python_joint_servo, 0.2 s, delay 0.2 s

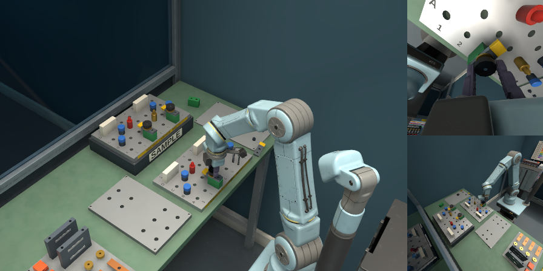R joints 27 15 12 121 -19 53 -82, 437 -113 949, 0 -1 -100, 83 -55 0, 35. Torso joints 450. Base. Camera -135 823 2070, 42 -63 -66, -81 -58 4
arm.servo_j([0.470, 0.257, 0.213, 2.108, -0.327, 0.918, -1.430])
arm.gripper.move(0.035)
torso.move(0.450)
base.move(0.000, 0.000, 0.000)

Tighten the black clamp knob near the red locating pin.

arm.servo_j([0.315, 0.269, 0.059, 2.082, -0.274, 0.921, -0.648])
arm.gripper.move(0.027)
